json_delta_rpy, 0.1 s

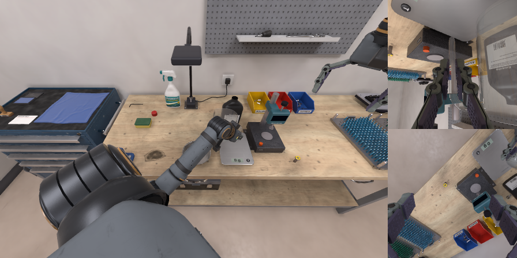R 608 19 451, -1 0 -100, 0 100 0, 106. L 586 238 147, 71 -7 -71, 10 100 0, 9. Camera 112 59 680, 48 49 -73, 71 -70 0

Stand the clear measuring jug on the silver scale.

{"left": {"position": {"x": 1.4, "y": -10.3, "z": -0.6}, "rotation": {"roll": 0.1, "pitch": 0.0, "yaw": -0.5}, "grip": 0.00}}
